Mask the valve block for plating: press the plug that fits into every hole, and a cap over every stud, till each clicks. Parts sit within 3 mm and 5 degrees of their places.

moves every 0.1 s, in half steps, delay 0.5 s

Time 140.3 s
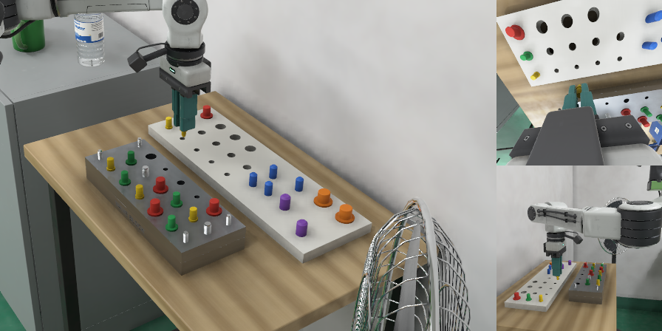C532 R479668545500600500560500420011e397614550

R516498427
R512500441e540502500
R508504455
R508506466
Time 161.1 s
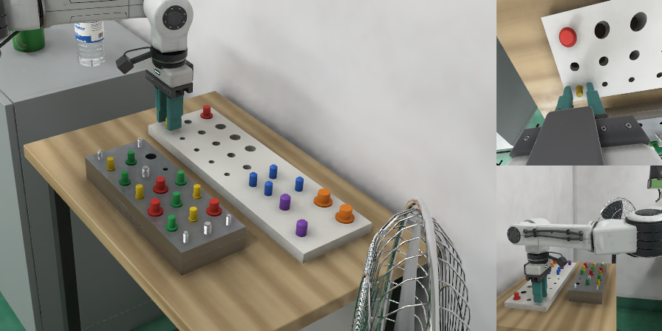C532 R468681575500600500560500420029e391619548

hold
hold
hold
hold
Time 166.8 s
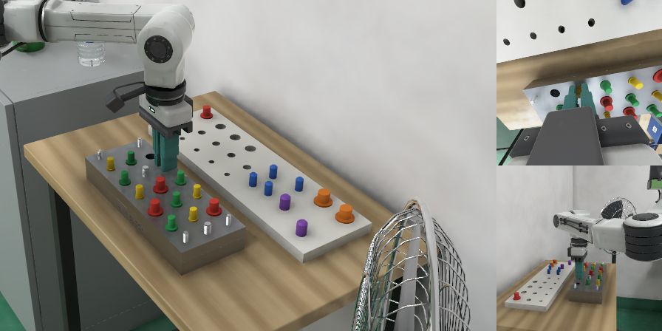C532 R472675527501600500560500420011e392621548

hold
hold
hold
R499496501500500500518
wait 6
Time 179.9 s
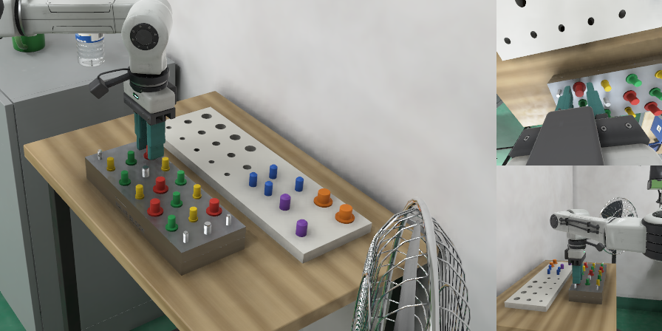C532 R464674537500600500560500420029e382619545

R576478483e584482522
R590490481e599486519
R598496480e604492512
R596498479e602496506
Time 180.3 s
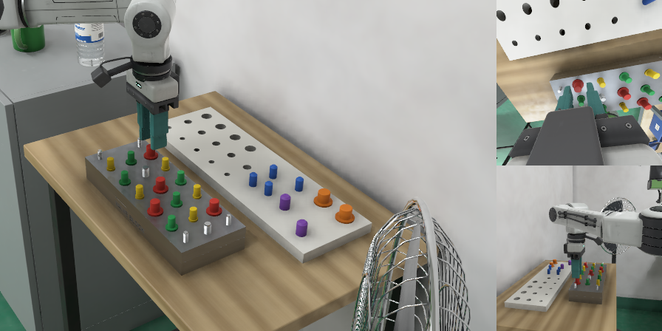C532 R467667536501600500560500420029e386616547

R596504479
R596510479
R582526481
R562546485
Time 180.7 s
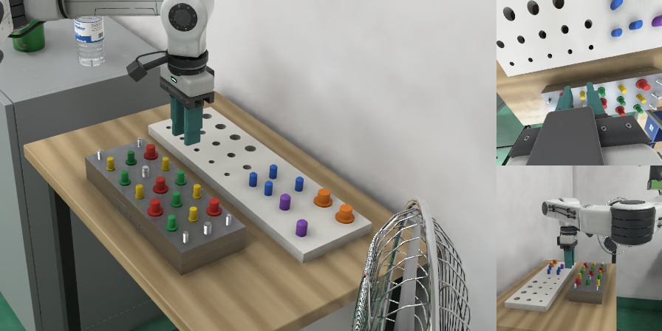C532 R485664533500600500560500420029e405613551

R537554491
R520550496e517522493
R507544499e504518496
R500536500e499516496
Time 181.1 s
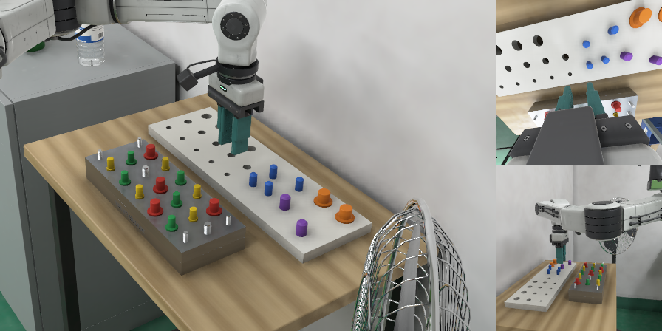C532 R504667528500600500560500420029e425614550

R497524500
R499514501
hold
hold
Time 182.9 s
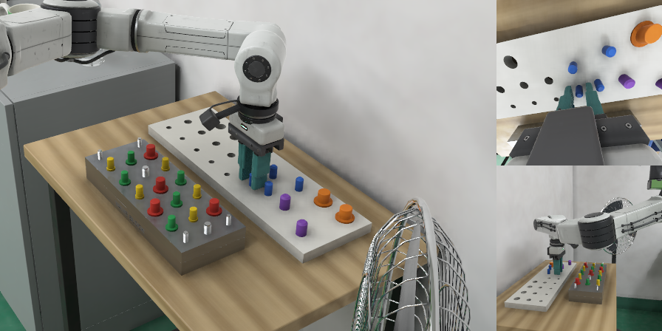C532 R510681527500600500560500420017e430621547

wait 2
R500492500
R497484500
R497470500
R493458501
R480446502
R463442503
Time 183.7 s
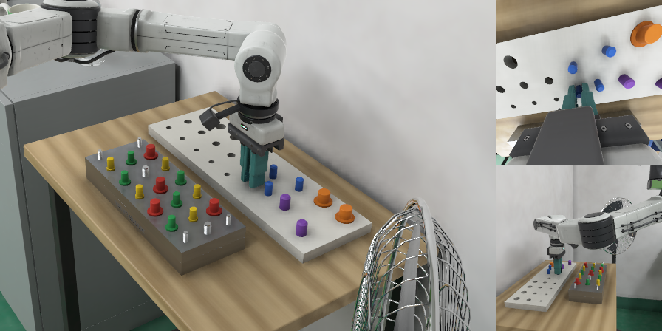C532 R510681527500600500560500420013e430621547

R436456506e443476514
R412478509e414486512
R399492510
R395498508
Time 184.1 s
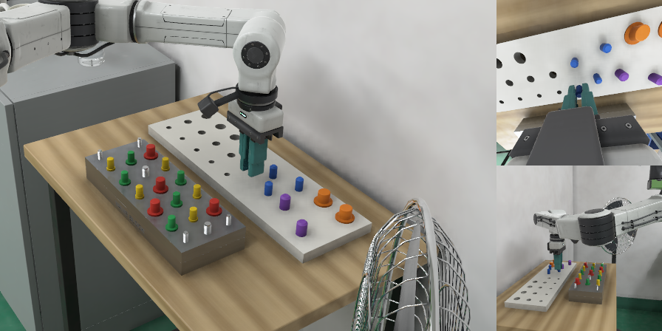C532 R508673528501600500560500420013e428617549

R395502505
R396500507
R396498507e394496479
R396498509e393492472
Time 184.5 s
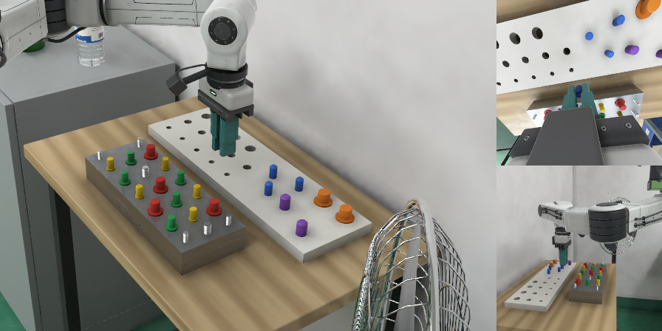C532 R491666529501600500560500420013e412614551

R402498507e396494467
R410500505
R423500504
R437500505
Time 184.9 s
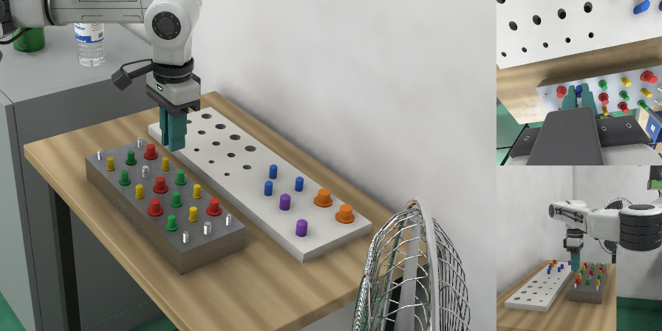C532 R469666531501600500560500420013e389616548

R453504504
R464506502
R477508501
R490508501
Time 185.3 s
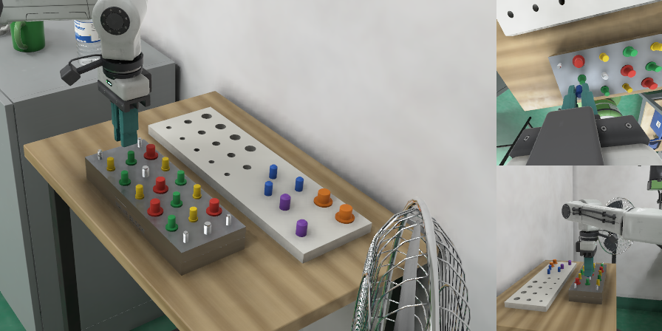C532 R450666532501600500560500420013e368615540

hold
R500502500
hold
hold
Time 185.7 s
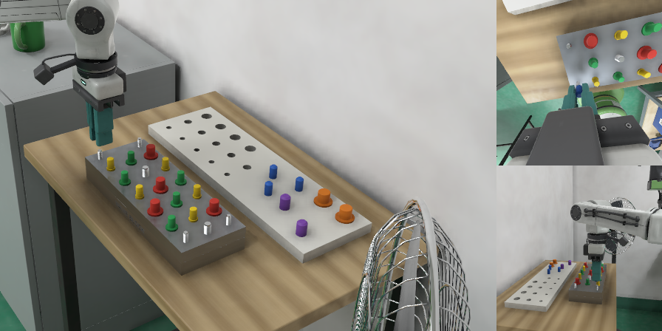C532 R442667533501600500560500420013e360616535

hold
R501504501
R501508501
R501510501
R500508500
R499508499
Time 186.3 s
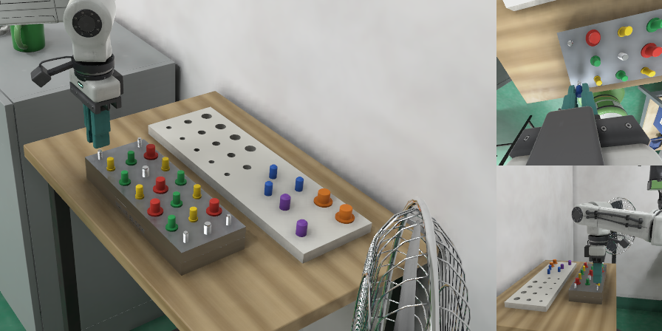C532 R442668533500600500560500420013e359616535

R497508500
R499506501
R501508501
hold
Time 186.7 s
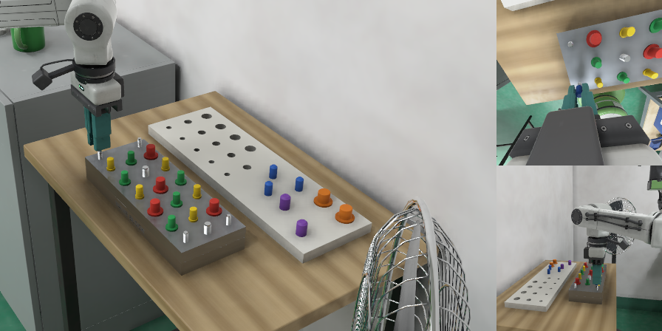C532 R442670533500600500560500420013e360617535

hold
hold
R500506503
R501512501
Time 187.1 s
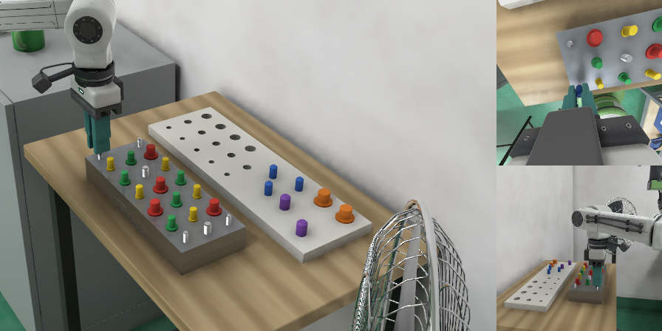C532 R442672533500600500560499420013e359618534

R501516501
R500514500
R499512501
R501512501
R501512501
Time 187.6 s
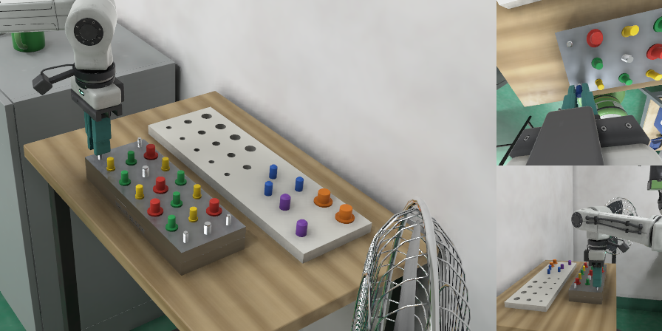C532 R442673533500600499560499420013e360619534

R501514501
hold
hold
hold
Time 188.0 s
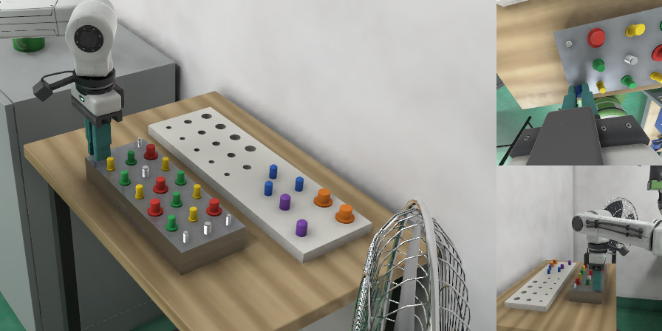C532 R442675533501600500560499420013e359620534

hold
hold
R501508501
R501506501
R500504500
R501502499
hold
R500500500
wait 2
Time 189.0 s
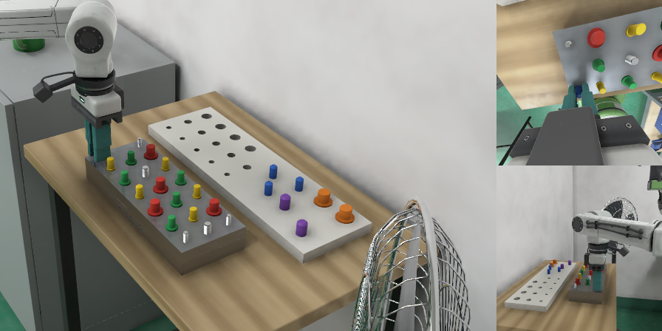C532 R442675533500600500560500420013e359621534

hold
hold
R501498501
hold
hold
R500498500500500500517
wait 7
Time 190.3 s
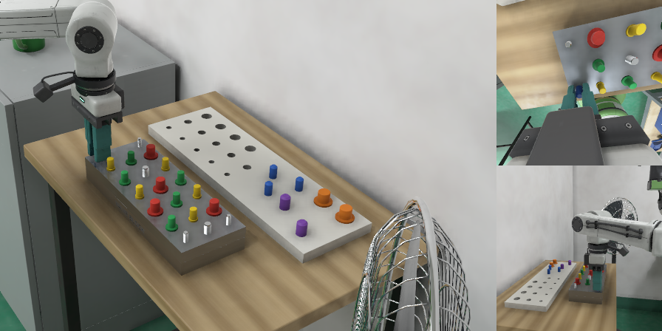C532 R442675533500600500560500420024e360620534

R500492500e500488503
R501484501
R506472500
R514464495
R538466488
R562476482
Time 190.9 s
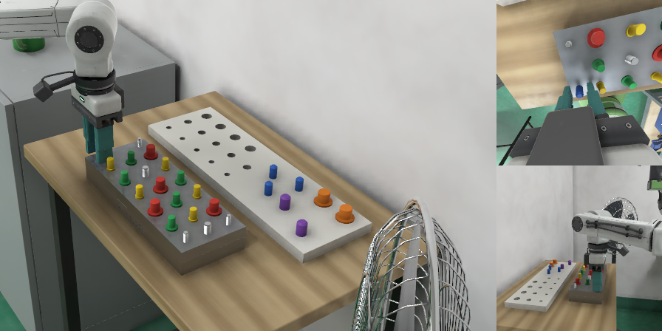C532 R442675533500600500560500420030e359620534

R583486479
R594492476
R597496473e610496539
R597498473e609496532
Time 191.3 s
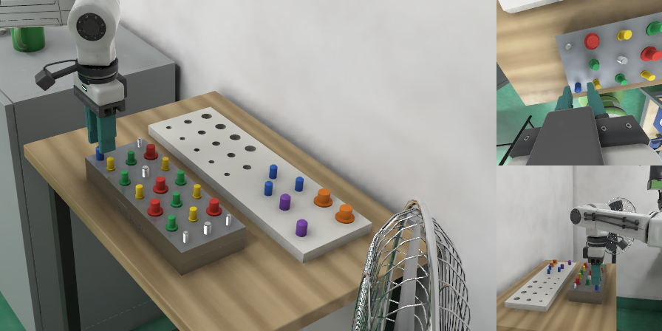C532 R445668532500600500560500420030e364616538

R597500473e609498524
R599498473e611500517
R601494475e613496510
R602496474e610496504
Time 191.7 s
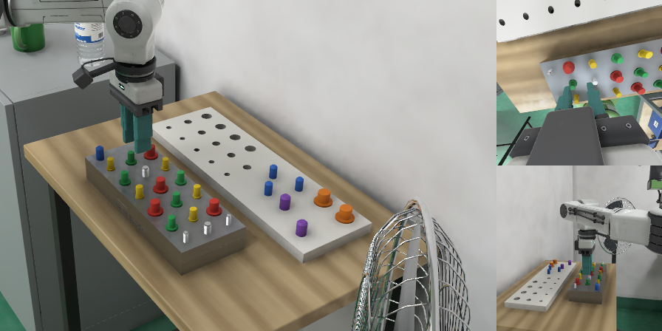C532 R464666527500600500560500420030e385616547

R602496471
R601498469
R601504472
R599512476
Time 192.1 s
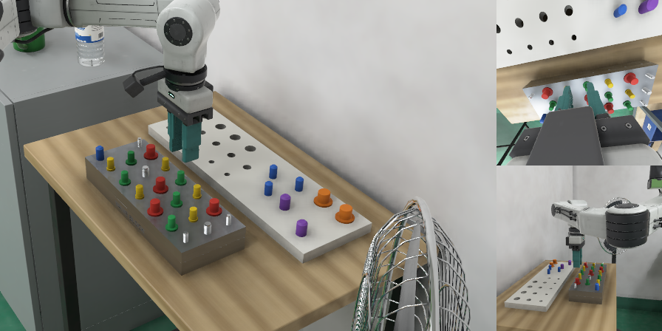C532 R485666522500600500560500420030e409615551

R586524480e579502475
R569536484
R546546491
R524552494
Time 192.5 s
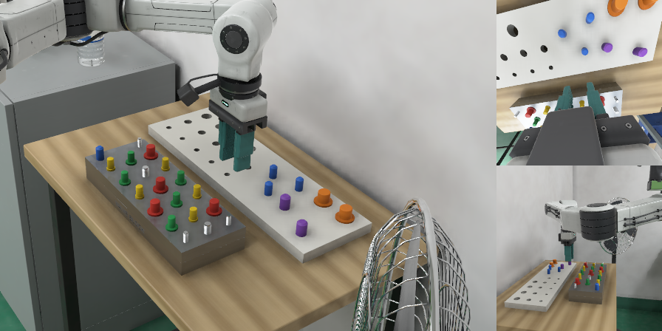C532 R507666515500600500560500420030e432615548

R510546496
R503536497
R501524499
R500514500
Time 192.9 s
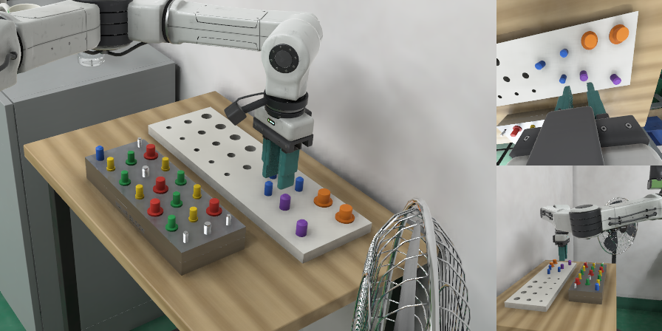C532 R522672512499600500560500420030e446617543

R499508501
hold
R500500500
hold
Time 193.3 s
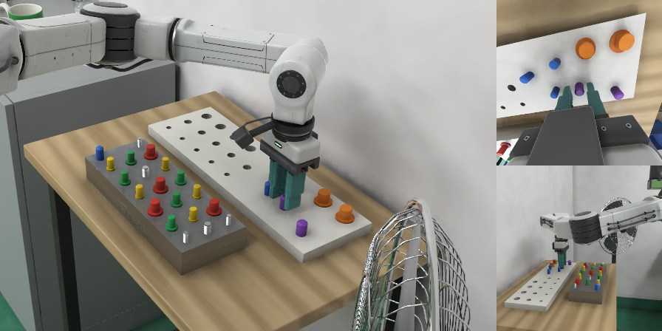C532 R523681511500600500560500420030e447622542

hold
hold
R500498500500500500470
hold
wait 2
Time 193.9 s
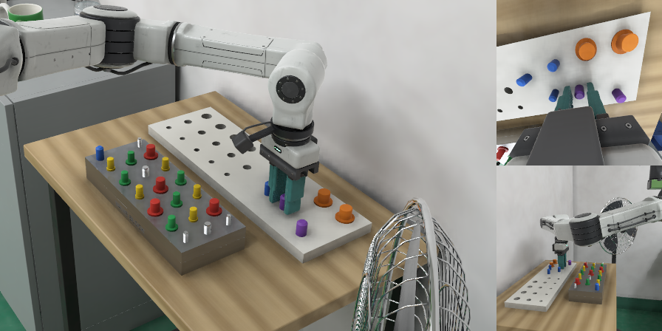C532 R523681511500600500560500420030e447622542

hold
hold
hold
hold
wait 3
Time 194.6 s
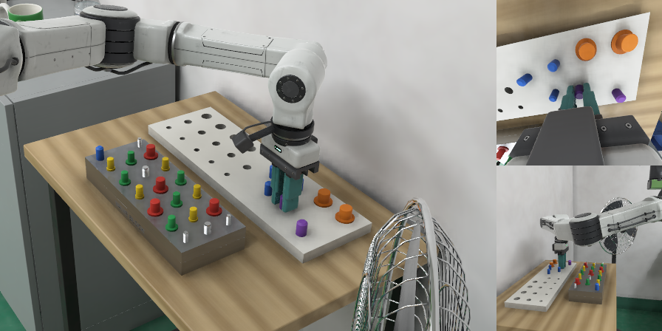C532 R523681511500600500560500420017e447622542

hold
R500494500
R500486500
R500472500
R496458501e499472508
R486446502
R470444505
R444458512
R421478517
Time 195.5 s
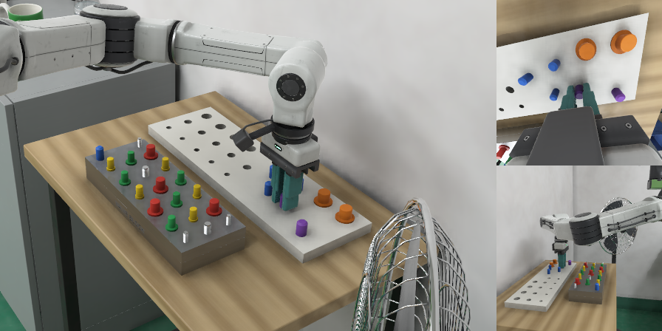C532 R523680511500600500560500420017e447621542

R408492517e414500523
R407498516e411500520
R407498513e411502515
R407498513e410504510
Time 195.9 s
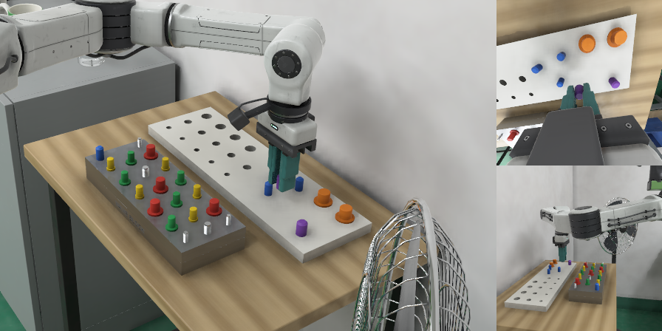C532 R519669512501600500560500420017e442616545

R407498513e406502506
R407502516
R414500515
R421500514
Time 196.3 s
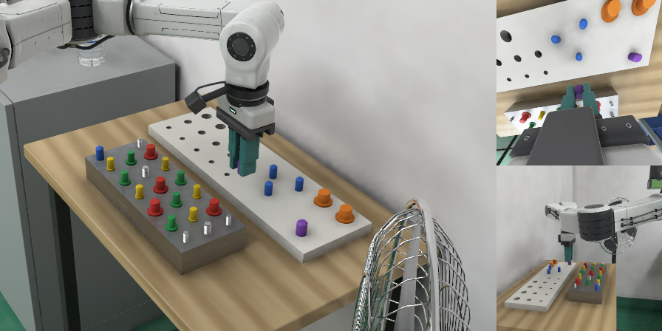C532 R500667516501600500560500420017e423616550

R431502510
R442504506
R456506504
R469508504
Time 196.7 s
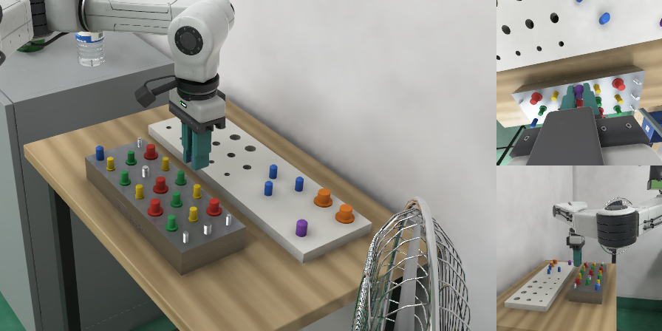C532 R480667519501600500560500420017e402617550

R483508502
R493506501
R497504500
hold
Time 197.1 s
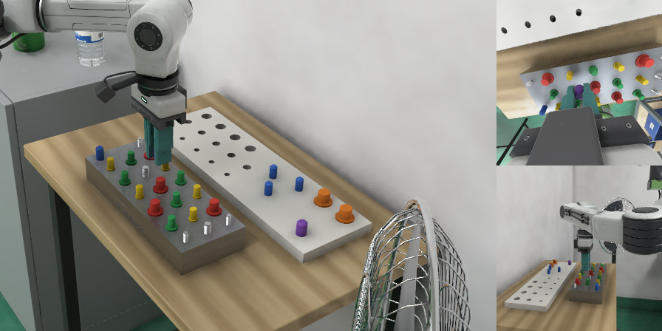C532 R467668521500600500560500420017e388618547

hold
hold
R501502499
hold
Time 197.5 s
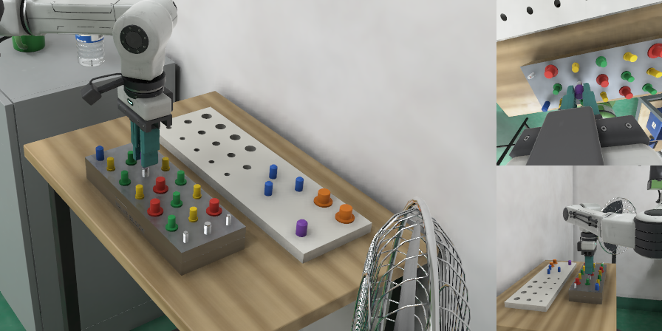C532 R463669521500600500560500420017e386619546

R500502500
hold
hold
hold
hold
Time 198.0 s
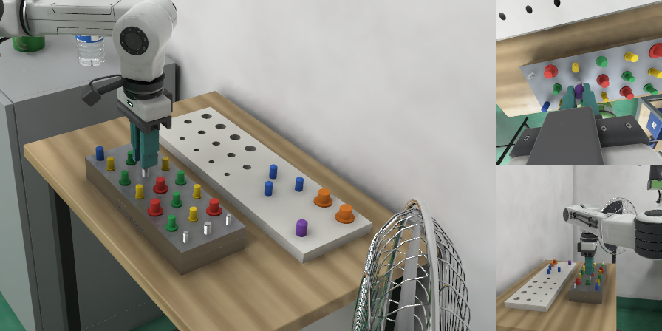C532 R464670521500600500560500420017e386619546

R499500499
R497500497
hold
hold
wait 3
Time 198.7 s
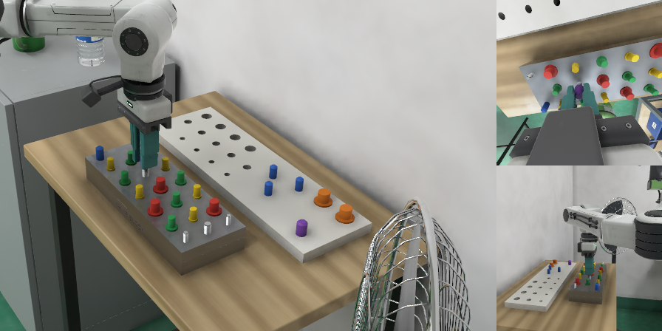C532 R463670521500600500560500420017e385619546

R501498499e501492501
hold
hold
hold
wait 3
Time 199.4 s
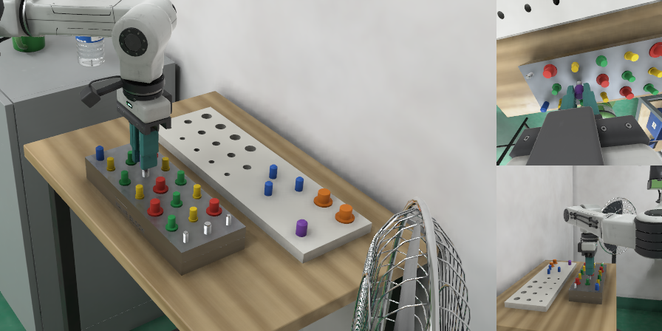C532 R463670521500600500560500420017e386618547

hold
R499500501
R500504500
R500508500
R500510500
R500512500
R500514500
R499514499
R499512499
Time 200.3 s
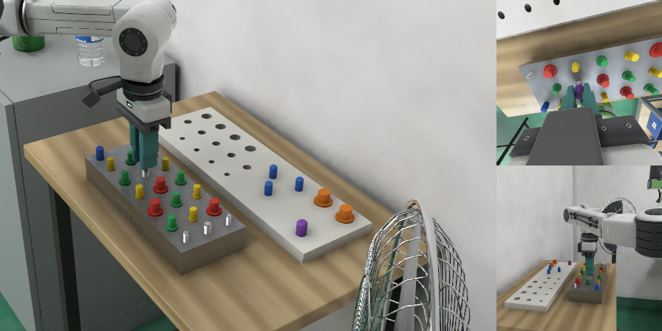C532 R463671521500600500560500420017e385619546

R501512499
R501512499
R499510499
hold
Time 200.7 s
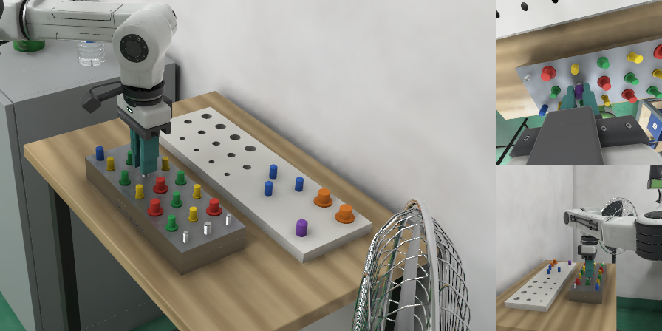C532 R463673521500600500560500420017e385621546

hold
hold
hold
hold
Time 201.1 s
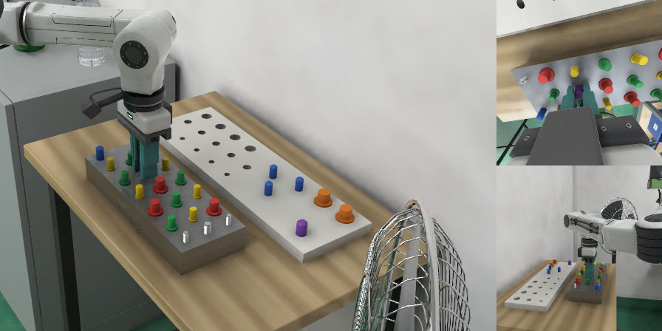C532 R463675521500600500560500420017e385621546

R499506499
R499504499
R499502499
hold
R499500499
hold
hold
hold
R500498497
hold
hold
hold
hold
R500496500
hold
hold
hold
R501496499500500500514
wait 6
